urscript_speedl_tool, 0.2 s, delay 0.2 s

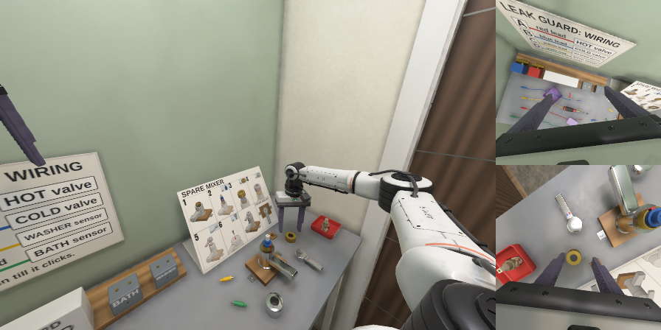R 177 484 568, 0 100 -1, -100 0 -5, 67. L -398 97 212, -16 95 27, 42 -19 89, 128. Base. Camera 555, 0 33 94, 100 0 0

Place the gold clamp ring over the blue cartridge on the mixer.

speedl(in_tool([-0.010, -0.012, 0.015, -0.01, 0.00, 0.06]), a=5) # right
rq_move(121) # right
speedl(in_tool([0.000, 0.000, 0.000, 0.00, 0.00, 0.00]), a=5) # left
rq_move(0) # left
set_base([0.000, 0.000, 0.00])
